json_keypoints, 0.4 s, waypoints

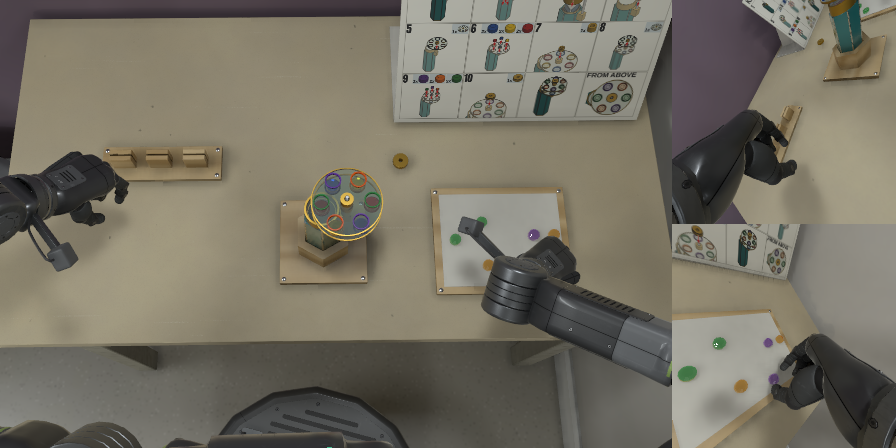R 467 -247 39, -1 -1 -100, 78 -63 0, 14, tips 15 27 124, 15 67 126, 6 44 74, -10 40 66, -21 39 59. L 379 385 130, 0 1 -100, -90 44 1, 13, tips 15 -27 125, 15 -67 125, 7 -44 74, -10 -40 66, -21 -39 60. Base. Camera 139 -16 1091, 30 7 -95, 25 -97 1
{"right": {"points": [468.4, -245.4, 158.9, 454.3, -236.0, 38.9, 480.5, -257.3, 38.9], "thumb": [15.0, 26.7, 124.4], "index": [15.0, 67.1, 126.0], "middle": [6.2, 43.8, 73.8], "ring": [-10.2, 40.4, 65.9], "little": [-20.9, 39.2, 59.2]}, "left": {"points": [378.9, 383.5, 250.4, 364.0, 392.2, 130.5, 393.6, 377.6, 130.3], "thumb": [15.3, -27.2, 124.6], "index": [15.4, -66.5, 125.1], "middle": [6.6, -43.7, 74.2], "ring": [-9.8, -40.0, 66.1], "little": [-20.9, -38.7, 59.9]}, "base": [0.0, 0.0, 0.000]}

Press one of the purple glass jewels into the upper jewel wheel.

{"right": {"points": [470.0, -247.2, 148.9, 456.9, -237.6, 28.8, 482.8, -258.7, 29.0], "thumb": [15.2, 26.4, 124.4], "index": [14.8, 67.0, 125.9], "middle": [5.8, 43.3, 73.6], "ring": [-10.3, 39.7, 65.6], "little": [-20.7, 39.1, 59.2]}, "left": {"points": [378.9, 382.7, 250.7, 364.0, 391.3, 130.8, 393.5, 376.8, 130.6], "thumb": [15.1, -27.6, 123.7], "index": [15.4, -66.0, 125.0], "middle": [6.6, -43.9, 74.3], "ring": [-9.8, -40.1, 65.8], "little": [-21.6, -39.5, 58.6]}, "base": [-0.3, 0.2, 0.000]}
